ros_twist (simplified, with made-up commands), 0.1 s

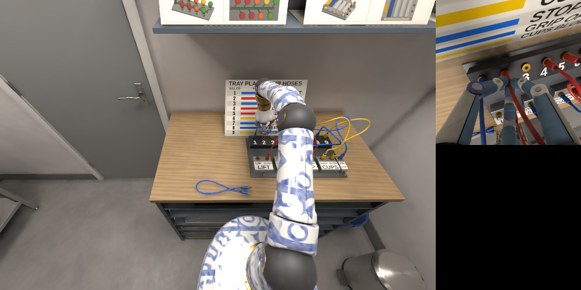R 650 -90 86, -9 -19 -98, -65 -73 21, 5, tips 0 -9 147, 6 10 148, -8 7 148. Base. Head 0 50. Camera 17 152 737, 64 0 -77, 0 -100 0

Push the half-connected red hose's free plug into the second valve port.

twist: {linear: {x: 0.008, y: 0.013, z: 0.012}, angular: {x: 0.00, y: 0.00, z: 0.00}}
gripper: {position: 0.012}
thumb: {thumb_x: 0.000, thumb_y: -0.067, thumb_z: 0.002}
index: {index_x: 0.060, index_y: 0.040, index_z: 0.000}
middle: {middle_x: -0.049, middle_y: 0.022, middle_z: 0.001}
cmd_vel: {linear: {x: 0.000, y: 0.000}, angular: {z: 0.00}}
head: {pan: 0.00, tilt: 0.00}
